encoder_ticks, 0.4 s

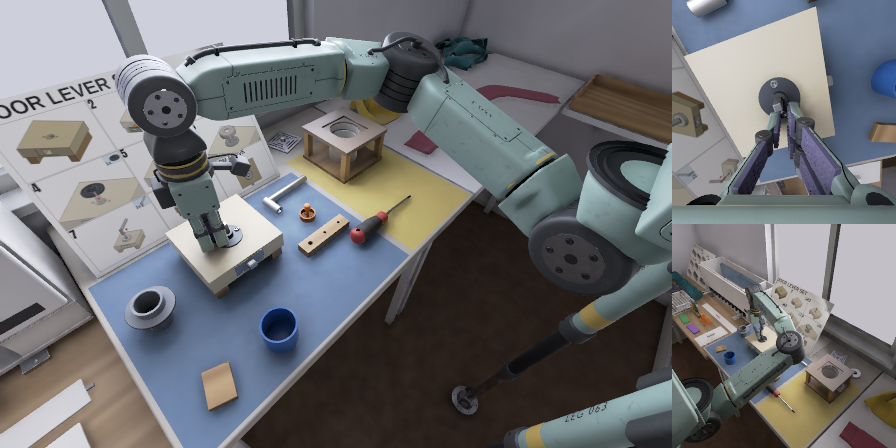R joints 12 104 -85 90 104 -94 7, 673 310 86, 0 0 -100, -96 30 0, 7. Torso joints 567. Base. Camera 301 421 504, 44 -50 -75, -72 -69 4
2181,3231,1078,3073,3230,973,2125,7,567,0,0,2048

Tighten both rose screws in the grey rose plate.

2182,3238,1068,3073,3236,982,2331,0,567,0,0,2048
